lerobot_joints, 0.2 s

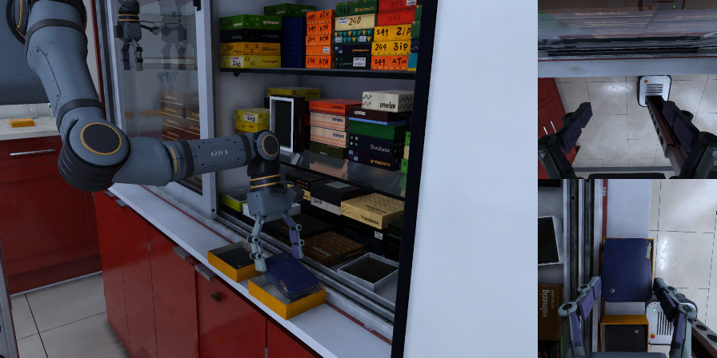R joints -8 43 100 25 -91 96, 393 -474 72, 0 -31 -95, -100 -2 0, 82. L joints -1 136 118 132 -70 20, 402 337 427, 0 0 -100, 0 -100 0, 106. Torso joints 799. Camera -97 -1110 459, 57 78 -26, 81 -59 0
{"right_j1.pos": -8.3, "right_j2.pos": 43.4, "right_j3.pos": 99.9, "right_j4.pos": 25.0, "right_j5.pos": -90.8, "right_j6.pos": 95.7, "right_grip.pos": 78, "left_j1.pos": -0.6, "left_j2.pos": 135.8, "left_j3.pos": 117.9, "left_j4.pos": 132.0, "left_j5.pos": -69.8, "left_j6.pos": 20.4, "left_grip.pos": 100, "t1.pos": 798.7}

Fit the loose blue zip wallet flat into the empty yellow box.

{"right_j1.pos": -8.1, "right_j2.pos": 41.0, "right_j3.pos": 97.8, "right_j4.pos": 22.6, "right_j5.pos": -89.2, "right_j6.pos": 94.3, "right_grip.pos": 74, "left_j1.pos": -0.6, "left_j2.pos": 135.7, "left_j3.pos": 117.9, "left_j4.pos": 131.9, "left_j5.pos": -69.8, "left_j6.pos": 20.4, "left_grip.pos": 100, "t1.pos": 798.8}
